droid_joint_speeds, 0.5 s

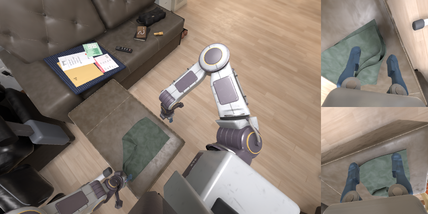R joints 113 37 43 125 54 3 -94, 297 -208 145, 0 -1 -100, -99 11 0, 64. L joints 118 6 4 131 2 11 -49, 247 204 99, -3 -8 -100, 72 69 -7, 53. Torso joints 398. Base. Camera 198 -41 795, 24 -27 -93, -74 -68 0

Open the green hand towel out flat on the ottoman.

[-0.34, -0.61, 0.16, 0.17, 0.03, 0.37, 0.67, 0.15, 0.01, -0.35, 0.15, 0.17, 0.07, 0.21, -0.65, 0.16, -0.001, 0.000, 0.000, 0.000]
